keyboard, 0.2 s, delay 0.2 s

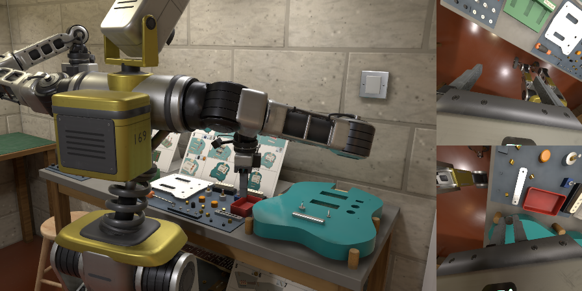R 78 399 995, 0 100 0, 15 0 99, 17. L -447 181 1233, 0 100 0, 93 0 -36, 110. Base. Camera 503, 0 26 97, 100 -1 0

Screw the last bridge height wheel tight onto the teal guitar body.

R> d46 s8 q14 l1 x17
